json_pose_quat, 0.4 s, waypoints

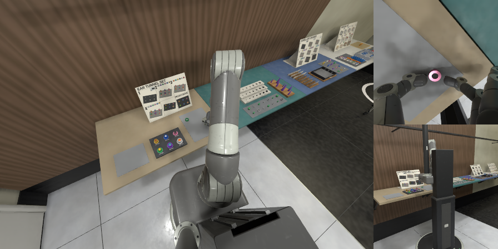R 507 -221 20, -2 -3 -100, -63 -77 4, 34, tips 0 -30 158, 30 124 158, 0 27 160, -30 123 158. Base. Camera 10 136 871, 55 -16 -82, -28 -96 0
{"arm": {"position": [0.507, -0.221, 0.020], "rotation": [0.018, 0.941, -0.337, -0.006], "gripper": 0.034, "thumb": [0.000, -0.030, 0.158], "index": [0.030, 0.124, 0.158], "middle": [0.000, 0.027, 0.160], "ring": [-0.030, 0.123, 0.158]}, "base": [0.000, 0.000, 0.000]}

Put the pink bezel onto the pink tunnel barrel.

{"arm": {"position": [0.507, -0.220, 0.011], "gripper": 0.021, "thumb": [0.000, -0.023, 0.158], "index": [0.030, 0.125, 0.157], "middle": [0.000, 0.020, 0.160], "ring": [-0.030, 0.125, 0.157]}}
